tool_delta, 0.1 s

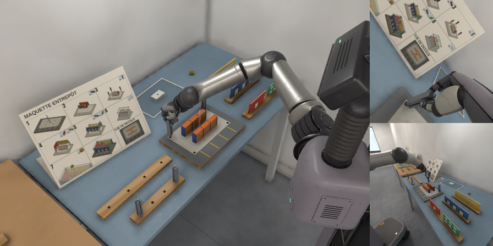R -69 970 1016, 0 100 0, -76 0 65, 4, tips 13 29 104, 14 52 105, 6 38 52, -9 35 47. Base. Camera 1809, -1 69 72, 100 1 0

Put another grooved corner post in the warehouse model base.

R501500501499500501496t501510497i500491498m500500500r500500500 B500500500
